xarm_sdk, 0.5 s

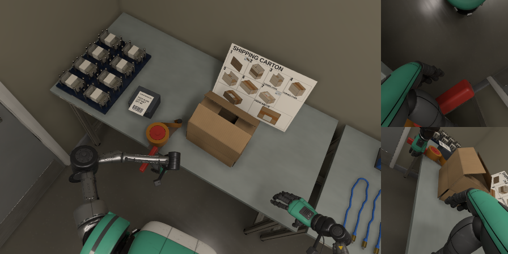R 436 -307 1022, 6 16 -98, 37 91 18, 96, tips 15 -12 123, 21 105 125, 4 106 125, -13 106 122, -28 105 102. L 414 278 851, 6 88 -47, 3 47 88, 96, tips 15 12 123, 21 -106 124, 4 -106 125, -13 -107 121, -28 -101 104. Base. Camera 96 20 2122, 41 12 -91, 44 -90 8
right.set_servo_cartesian([435.8, -306.5, 1021.5, 169.9, -0.1, 157.9])
right.set_gripper_position(850)
right.move_thumb(15.0, -12.1, 122.7)
right.move_index(20.6, 104.6, 124.6)
right.move_middle(3.7, 106.5, 125.0)
right.move_ring(-12.8, 106.4, 121.5)
right.move_little(-28.0, 104.6, 102.1)
left.set_servo_cartesian([413.9, 278.1, 851.1, 118.1, 0.0, 176.0])
left.set_gripper_position(850)
left.move_thumb(15.0, 12.4, 122.9)
left.move_index(21.2, -105.8, 124.2)
left.move_middle(3.7, -105.8, 125.1)
left.move_ring(-12.8, -106.7, 121.2)
left.move_little(-27.6, -101.4, 103.8)
base.move(0.0, 0.0, 0.0)

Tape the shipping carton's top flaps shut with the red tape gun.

right.set_servo_cartesian([435.8, -306.3, 1021.6, 169.9, -0.1, 157.9])
right.set_gripper_position(846)
right.move_thumb(15.1, -11.8, 123.4)
right.move_index(20.6, 106.4, 124.5)
right.move_middle(3.8, 105.7, 125.8)
right.move_ring(-12.6, 107.2, 121.7)
right.move_little(-28.2, 104.3, 102.1)
left.set_servo_cartesian([419.3, 314.4, 831.0, 118.1, 0.0, 176.1])
left.move_thumb(15.0, 12.5, 123.2)
left.move_index(21.1, -105.8, 124.3)
left.move_middle(3.7, -106.0, 125.1)
left.move_little(-27.6, -104.6, 102.2)
base.move(-0.1, 0.0, 0.0)
